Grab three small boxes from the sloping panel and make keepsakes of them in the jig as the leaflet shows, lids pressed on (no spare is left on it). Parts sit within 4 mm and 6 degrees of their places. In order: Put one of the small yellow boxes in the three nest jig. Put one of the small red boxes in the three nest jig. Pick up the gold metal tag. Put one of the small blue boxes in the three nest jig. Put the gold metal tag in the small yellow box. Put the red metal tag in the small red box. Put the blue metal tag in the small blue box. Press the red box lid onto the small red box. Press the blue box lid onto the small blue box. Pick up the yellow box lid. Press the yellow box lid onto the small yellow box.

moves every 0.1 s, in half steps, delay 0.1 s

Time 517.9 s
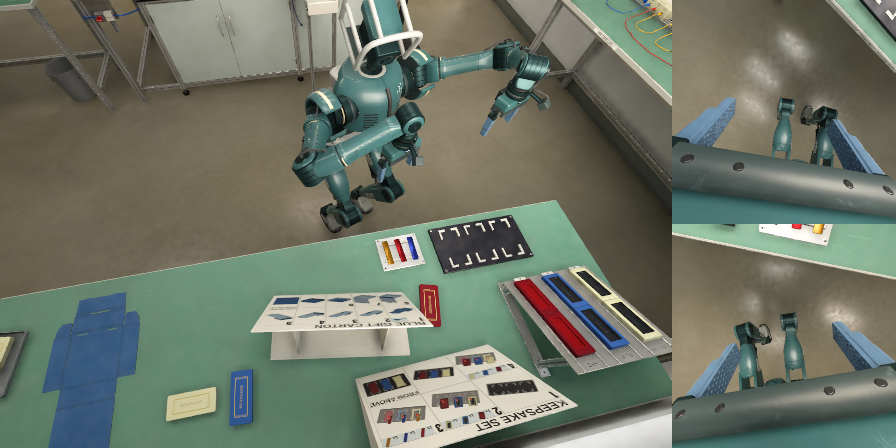C561 R544694403501600501418501443110e479673387 L633688446500600500418500443110e648666512

hold
R500496500 L500496500
R500488500e500488500 L500488500e500488500
R500478500e500478500 L500478500e500476500
R500468500e500468500 L500468500e500468500
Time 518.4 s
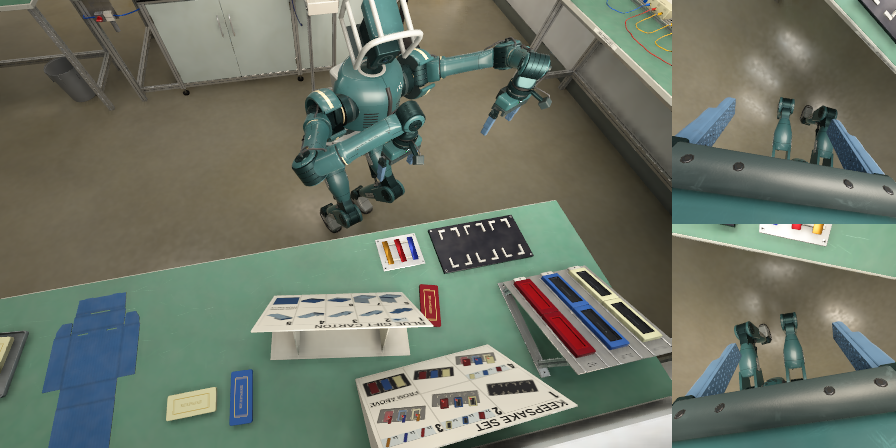C561 R544692403501600501418501443110e479672387 L633686446500600500418500443110e648665511

R500460500e500462500 L500460500e500462500
R500450500e502454501 L500450500e499456497
R500450500e502454501 L500448500e499454497
R500456500e500456500 L500456500e500456500
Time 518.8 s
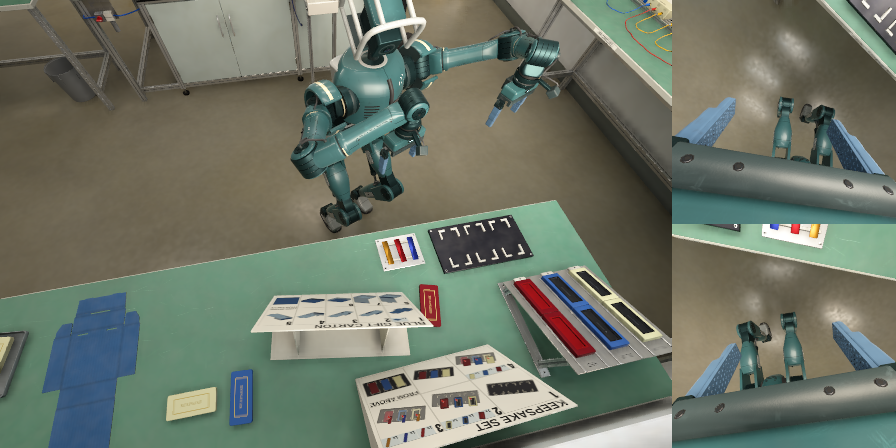C561 R544682403501600501418501443110e480663387 L633676446500600500418500443110e648657511

R500458500e500456500 L500458500e500456500
R500458500e500456500 L500458500e500456500
R500458500e500458500 L500458500e500458500
R500458500e500458500 L500458500e500458500
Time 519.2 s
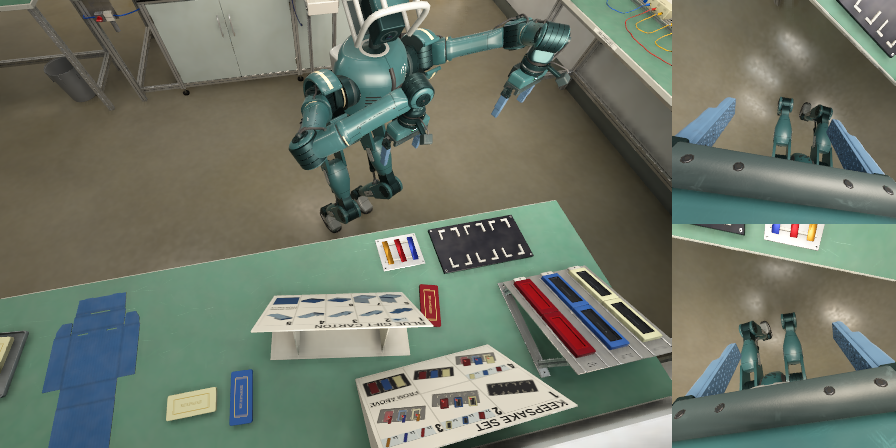C561 R544673403501600501418501443110e480654388 L633667446500600500418500443110e648647511

R500458500e500458500 L500458500e500458500
R500458500e500458500 L500458500e500458500
R500458500e500458500 L500460500e500458500
R500460500e500460500 L500460500e500460500
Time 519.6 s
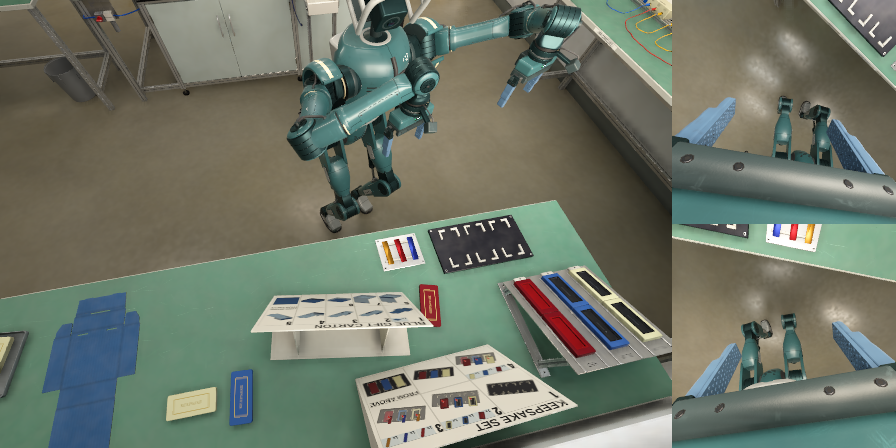C561 R544663403501600501418501443110e480644388 L633657446500600500418500443110e648638511

R500462500e500460500 L500462500e500460500
R500460500e500460500 L500460500e500460500
R500460500e500460500 L500460500e500460500
R500460500e500460500 L500460500e500460500
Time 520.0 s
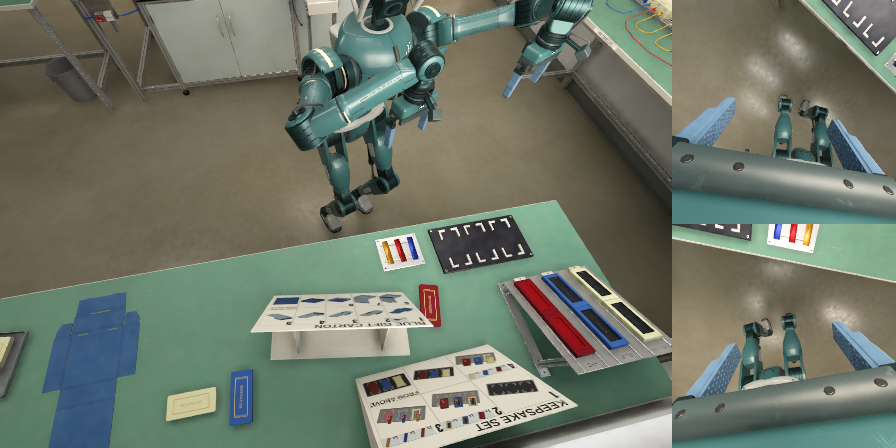C561 R544654403501600501418501443110e480635388 L633648446500600500418500443110e648628511

R500460500e500460500 L500460500e500460500
R500464500e500462500 L500464500e502462501
R500472500e496466498 L500472500e503464503
R500484500e498478499 L500484500e503476503
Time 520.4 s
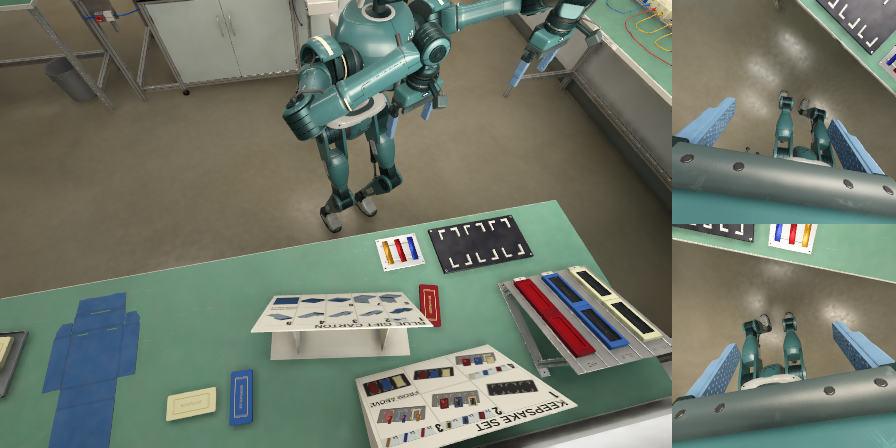C561 R544646403501600500418501443110e480626388 L633640446500600500418500443110e648620511

L500494500
hold
hold
hold
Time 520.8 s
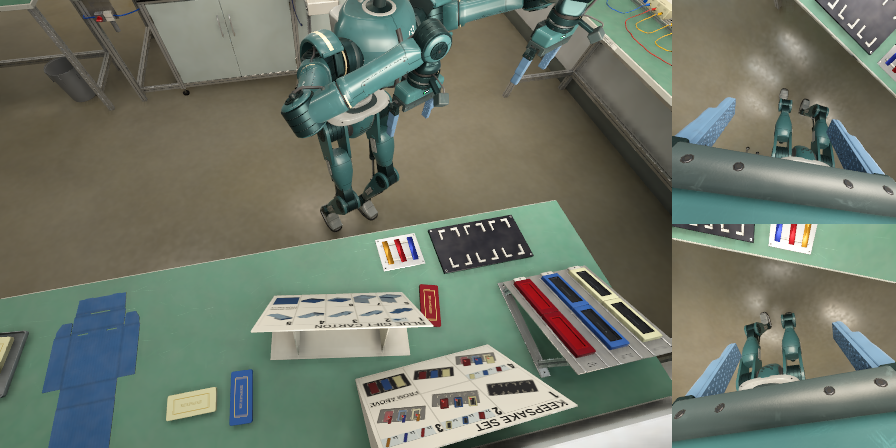C561 R544645403501600501418501443110e479624387 L633639446500600500418500443110e648617512

hold
hold
B504503497
B511508493
B519513488
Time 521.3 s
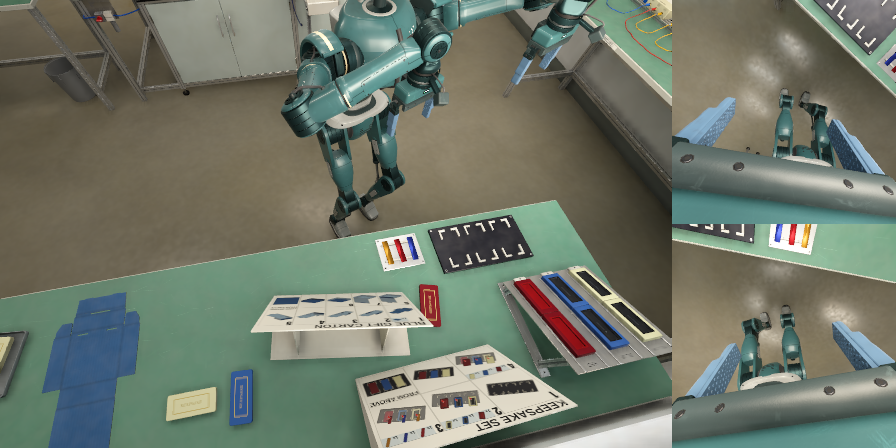C561 R544644403501600500418501443110e479624387 L633638445501600500418500443110e649617511

B526517483
B532521479
B537525475
B542528472
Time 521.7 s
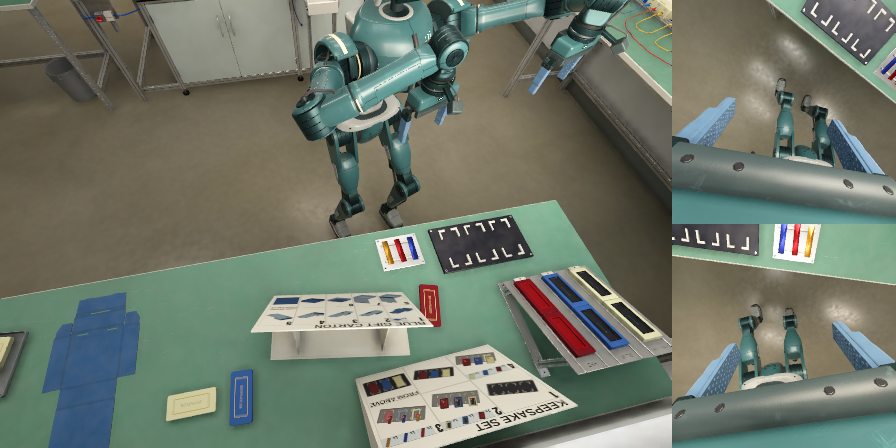C561 R553645396501600500415501448110e486624385 L644638434501600500415500448110e661617500

B546530469
B550532467
B552533466
B553534465
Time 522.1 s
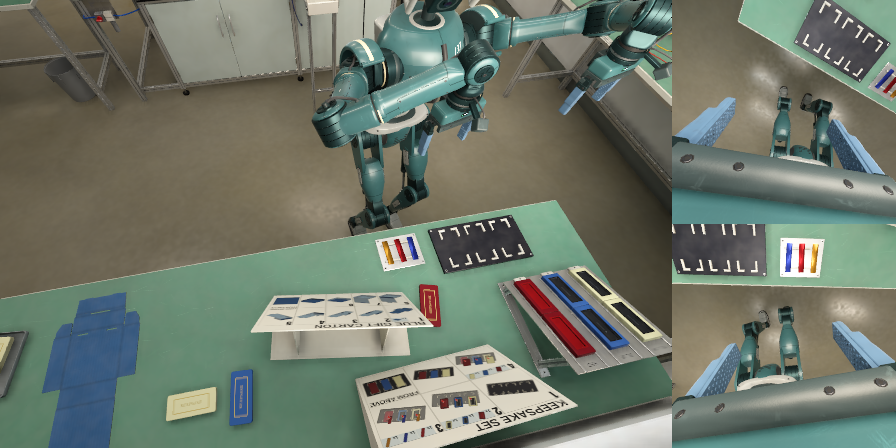C561 R565645384501600500410501457110e497624379 L659638412500600500410500456110e682617478

B553535465
B552534465
B551532467
B548531469
